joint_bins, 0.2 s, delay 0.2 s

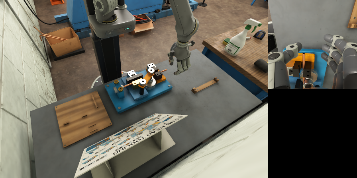R joints -32 34 -8 106 4 45 1, 538 257 116, 0 10 -100, 100 1 0, 56, tips 0 -41 176, 30 39 178, 0 38 178, -30 38 178. Torso joints 840. Base. Camera 967 -287 729, -51 29 -81, 47 88 2

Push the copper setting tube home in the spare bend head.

124 118 126 121 118 148 130 101 128 128 128 128 128 128 128 128 128 128 128 128 128 128 128 128
